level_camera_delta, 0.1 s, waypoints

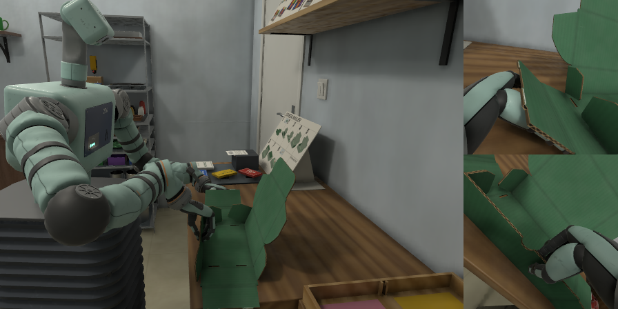R -70 431 745, 2 100 1, 99 -2 14, 0, tips 13 31 104, 17 41 104, 2 40 104. L -20 454 964, 19 53 -83, -98 5 -19, 81, tips 13 10 103, 17 -88 105, 4 -90 105. Camera 1276, 0 27 96, 100 -2 0

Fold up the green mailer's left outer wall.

R499505500501500501501t504526487i499484491m502495497 L501496486499506503499t500501500i501500500m500499501
